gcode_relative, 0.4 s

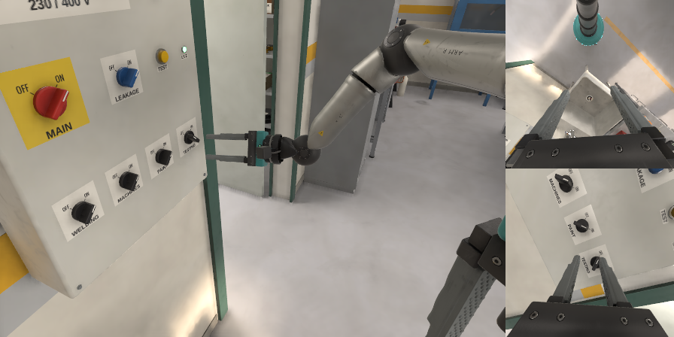R 369 -661 1225, 82 -56 -10, -19 -43 88, 37. L 339 -17 1364, 0 0 -100, 0 100 0, 80. Camera 494 4 1583, -28 -80 -53, -94 33 -1

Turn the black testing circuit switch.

T1 G91 G1 X15.2 Y-50.5 Z-4.3 A9.7 B-12.6 C-11.0 S35.7
